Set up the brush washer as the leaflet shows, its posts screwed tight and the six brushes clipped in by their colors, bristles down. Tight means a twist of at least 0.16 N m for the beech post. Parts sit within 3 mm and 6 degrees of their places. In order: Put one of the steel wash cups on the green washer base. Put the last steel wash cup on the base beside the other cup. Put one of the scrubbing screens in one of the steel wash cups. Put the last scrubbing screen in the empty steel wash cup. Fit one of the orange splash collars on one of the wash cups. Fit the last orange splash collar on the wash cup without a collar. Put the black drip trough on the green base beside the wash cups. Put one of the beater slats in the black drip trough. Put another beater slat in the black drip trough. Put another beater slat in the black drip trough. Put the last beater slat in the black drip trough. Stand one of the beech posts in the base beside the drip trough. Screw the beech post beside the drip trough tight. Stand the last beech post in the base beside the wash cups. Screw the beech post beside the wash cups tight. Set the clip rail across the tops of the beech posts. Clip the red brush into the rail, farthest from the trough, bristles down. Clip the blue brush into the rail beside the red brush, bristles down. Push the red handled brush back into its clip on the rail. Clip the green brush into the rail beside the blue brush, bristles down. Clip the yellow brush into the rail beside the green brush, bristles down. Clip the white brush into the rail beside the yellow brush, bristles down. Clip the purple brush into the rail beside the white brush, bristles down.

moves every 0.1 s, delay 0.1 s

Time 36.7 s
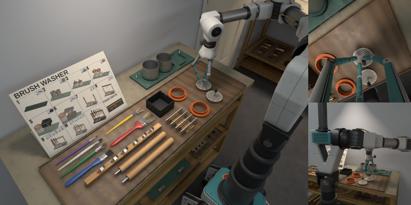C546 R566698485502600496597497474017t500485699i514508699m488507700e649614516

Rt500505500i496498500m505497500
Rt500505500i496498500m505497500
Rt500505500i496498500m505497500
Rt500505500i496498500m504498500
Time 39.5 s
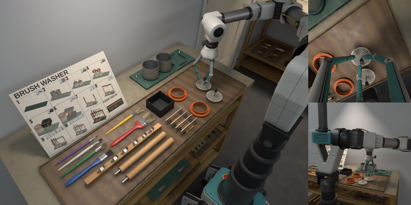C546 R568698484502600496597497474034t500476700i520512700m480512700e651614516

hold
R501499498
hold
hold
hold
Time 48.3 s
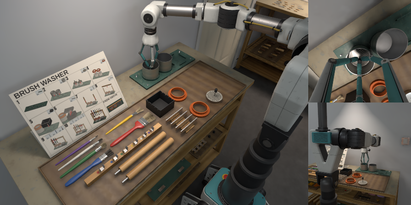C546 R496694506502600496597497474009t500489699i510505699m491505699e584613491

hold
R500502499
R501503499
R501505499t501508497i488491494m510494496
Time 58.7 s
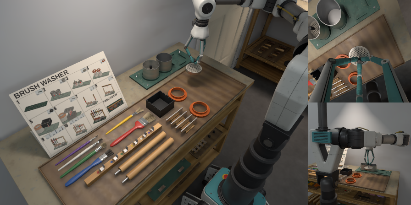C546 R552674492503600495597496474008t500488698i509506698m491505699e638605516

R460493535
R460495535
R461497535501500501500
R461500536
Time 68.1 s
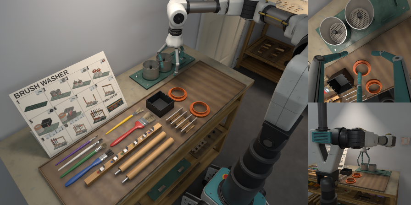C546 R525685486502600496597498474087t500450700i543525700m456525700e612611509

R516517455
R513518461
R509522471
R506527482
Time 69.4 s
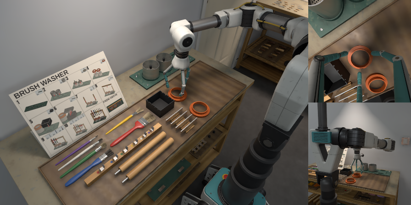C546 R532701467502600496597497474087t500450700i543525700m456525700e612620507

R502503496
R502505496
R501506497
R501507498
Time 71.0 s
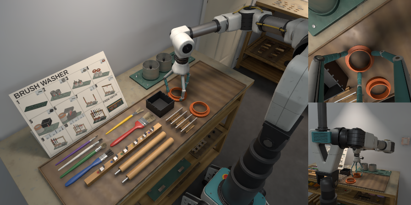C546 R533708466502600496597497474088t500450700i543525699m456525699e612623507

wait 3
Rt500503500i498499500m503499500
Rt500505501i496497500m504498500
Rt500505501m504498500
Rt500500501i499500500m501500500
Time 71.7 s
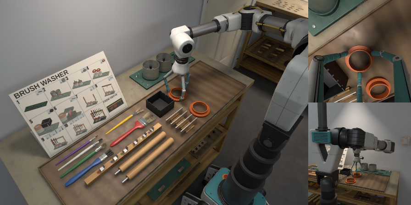C546 R533708466502600496597497474084t500452699i543524699m458524699e612623507

Rt500507499i492495499m508495499
Rt500510499i488493499m512493499
Rt500511498i486492498m514492498
Ri486492498m514492498
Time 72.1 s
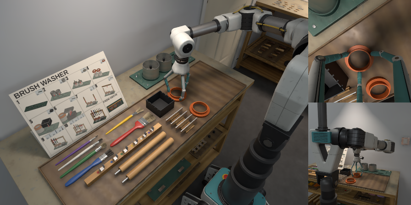C546 R533708466502600496597497474080t500455699i541524699m459524699e612623507

Rt500511499i484491498m516491498
Rt500512499i483490498m517490498
Rt500513498i481489497m519489497
Rt500514498i480489497m520488497
Rt500515497i478488496m522488496
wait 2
R500498499
hold
R500497499
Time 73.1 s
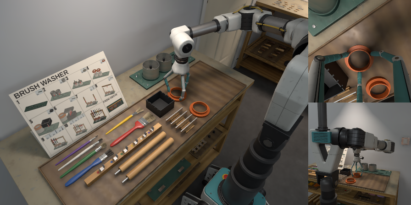C546 R533707466502600496597497474080t500456698i541524699m459524699e612623507

hold
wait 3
R500500499
R501500499t500515498i478487496m522487496
Rt500510500i483490498m517490498
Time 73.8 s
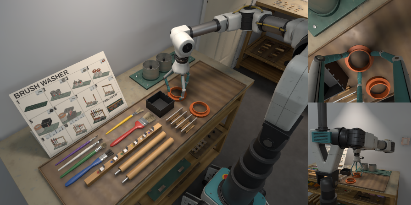C546 R533707466502600496597497474080t500456698i541524699m459524699e612623507

R501500499t500501501i494496500m506496500
Rt500495501i501501500m499500500
Rt500495501i502502500m498501500
Rt500495500m498502500
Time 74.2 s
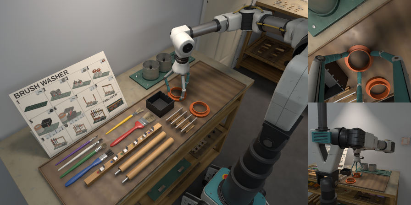C546 R533707466502600496597497474081t500454699i541523700m458523700e612623507

Rt500498500
Ri501500500
hold
R500497498
R500496498
hold
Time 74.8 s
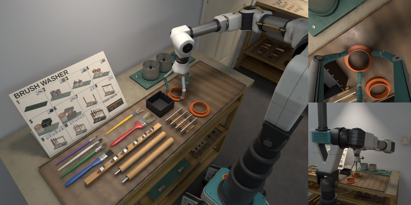C546 R533707466502600496597497474087t500449700i543525700m457525700e612623507

R500497498
hold
hold
hold
R499498499
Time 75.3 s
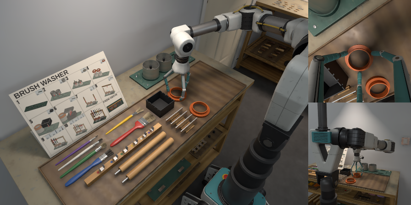C546 R533707466502600496597497474087t500449700i543525700m457525700e612623507

hold
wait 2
Rt500503500i498499500m502499500
Rt500505500i496498500m504497500
Rt500505500
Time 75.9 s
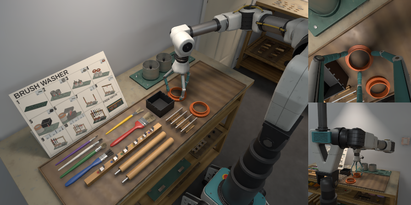C546 R532706466502600496597497474085t500451700i543525700m457525700e612623507

Rt500505500i496497500m504497500
Rt500505500i496497500m504498500
Rt500505499i494496499m506497499
Rt500510498i487492498m513493498
Rt500516497i479488496m520488496
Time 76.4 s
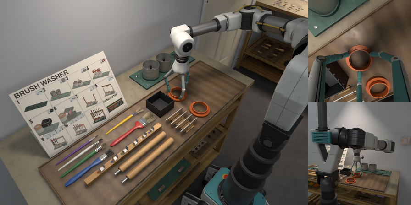C546 R532706466502600496597497474074t500457700i538522700m462522700e612623507

Rm520488496
Rt500514498i481489496m519488496
Rt500512499i483490497m517489497
Ri484490497m516490497
Rt500511498i485491497m515491497
Rt500511498
Rt500510499i486492498m514492498
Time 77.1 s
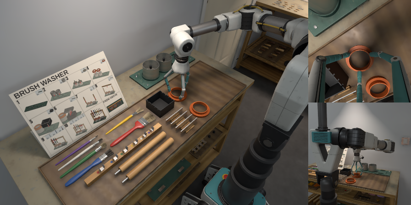C546 R532706466502600496597497474072t500458699i537522699m463521699e612623507

Rt500510499
hold
R500497499
R500492499
R500486499
R500479498
R499471498
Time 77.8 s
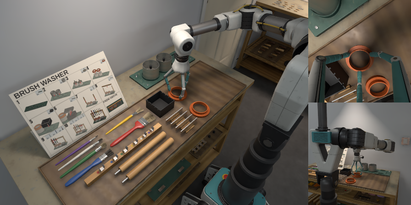C546 R532705466502600496597497474072t500458699i537522699m463521699e612622507

R497463499
R493460503
R489460509
R481465518
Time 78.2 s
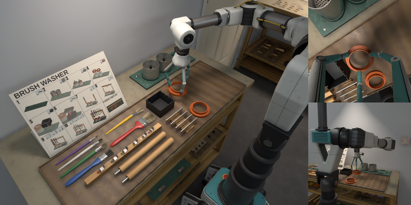C546 R532695467502600496597497474072t500458699i537522699m463521699e612617508

R474472526
R469478533
R467482537
R465483539500500500500
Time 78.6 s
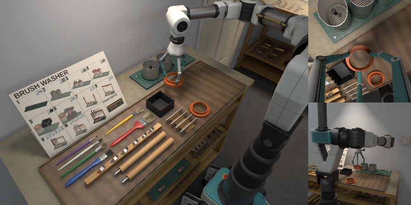C546 R525685474502600495597497474072t500458699i537522699m463521699e608612507

R465485540
R465490540
R464495540
R464500538
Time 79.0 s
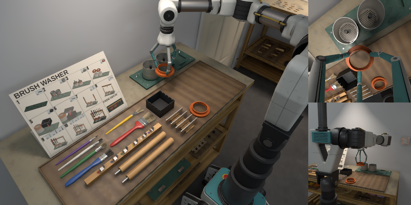C546 R513681487503600495597496474072t500458699i537522699m463521699e601609504

R466505536
R470507532
R475508528
R480507522
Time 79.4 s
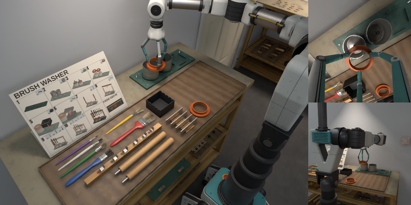C546 R502682499503600494597496474072t500458699i537522699m463521699e591609497

R485505516
R490503510
R495501505
hold
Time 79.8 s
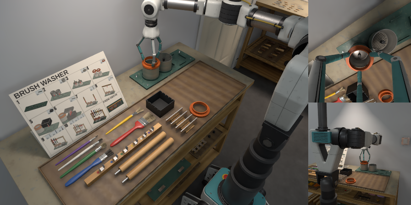C546 R496684506503600495597496474072t500458699i537522699m463521699e584609492

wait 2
Ri487491498m514491498
R500499499
R500500500
R500501500
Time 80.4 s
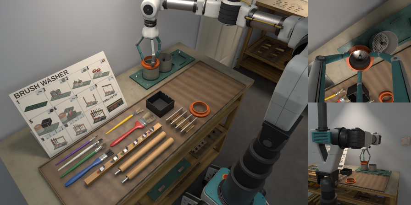C546 R496684506502600495597497474072t500458699i537521699m463521699e584609491

R500502499
R500503498
R500503498
R500503498
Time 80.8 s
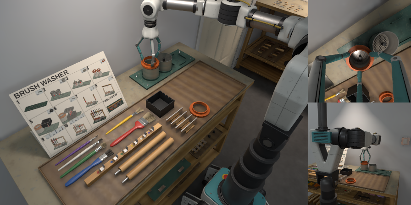C546 R495685507502600495597497474072t500458699i537521699m463521699e584609491

R500503498
R501504498
R501505498
R501499498i486493498m513490498
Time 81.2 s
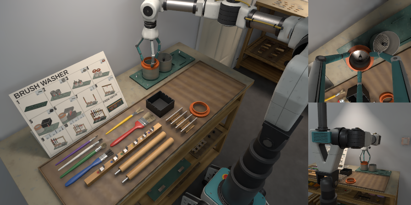C546 R495686507502600495597497474072t500458699i537521699m463521699e583610491

hold
hold
hold
hold
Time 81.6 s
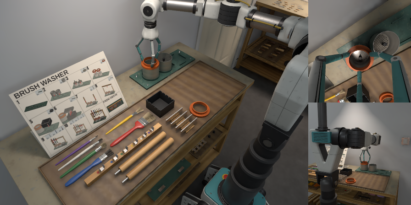C546 R495686507502600495597497474072t500458699i537521699m463521699e583610491

hold
R501498498
hold
R502498496
R502498496
R502498496
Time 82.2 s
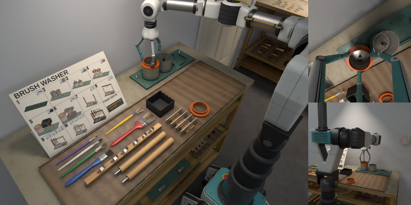C546 R496686506502600495597497474072t500458699i537522699m463520700e584609491

Ri487491498m515491497
hold
R500498498
hold
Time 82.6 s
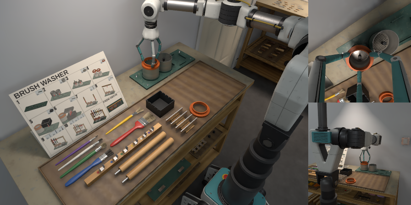C546 R496686506502600495597497474072t500458699i537521699m463521699e584609492

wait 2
R501498497
hold
R501500497
R500501498
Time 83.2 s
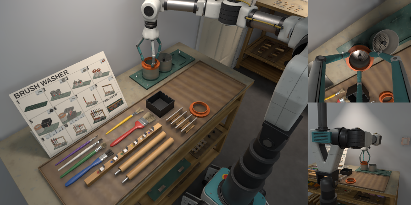C546 R496686505502600495597497474072t500458699i537521699m463521699e585609492

R500502498
R500503498
R501503499
R501504499
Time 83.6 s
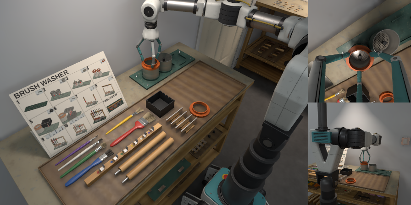C546 R496686505502600495597497474072t500458699i537521699m463521699e584610492

R500499499
hold
hold
hold
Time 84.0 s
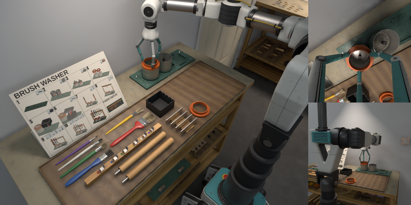C546 R496686505502600496597496474072t500458699i537521699m463521699e584610491

hold
R501499499
hold
hold
R501499499
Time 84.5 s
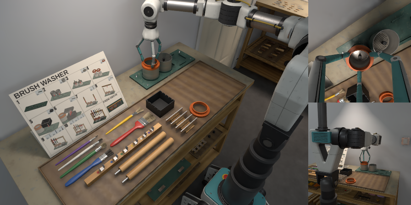C546 R496686505502600495597497474072t500458699i537521699m463520699e584610492

R502499499
R502499500
hold
hold
hold
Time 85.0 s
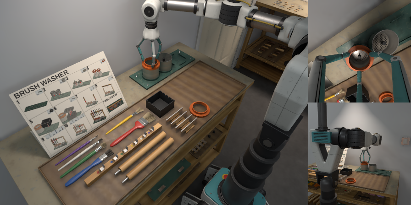C546 R496686506502600495597497474072t500458699i537521699m463521699e585610492

hold
R500500498
R500501498
R500503498
R500503498
R500503498
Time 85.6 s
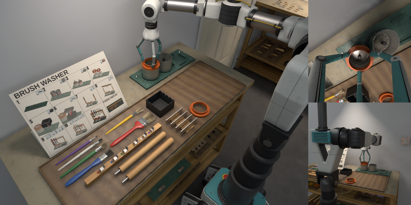C546 R496687506502600495597497474072t500458699i537521699m463521699e585610492

R500502498
R501502498
R501502498
R501502498
